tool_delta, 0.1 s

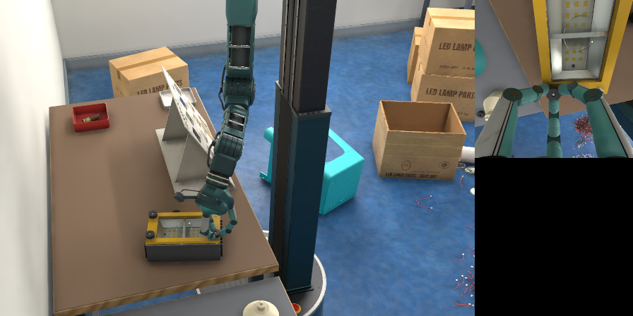R -57 1023 1081, 0 100 0, 52 0 86, 18, tips 0 -18 152, 15 9 152, -15 9 152. Base. Camera 1117, 0 58 81, 100 0 0

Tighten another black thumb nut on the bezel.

R500501499500500525485t500516492i481489489m518490489 B500500500
